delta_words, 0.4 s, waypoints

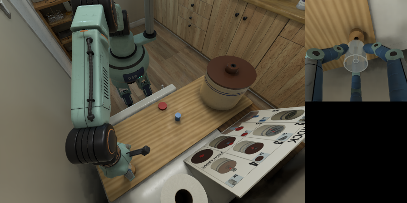R -138 523 90, 0 100 0, -30 0 -96, 32, tips 0 -24 146, 21 12 146, -20 12 146. Base. Camera 647, -6 83 56, 100 8 0

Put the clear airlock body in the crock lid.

R right 21 up 80 away 17 close 15t500518492i476486487m524488487 B500500500
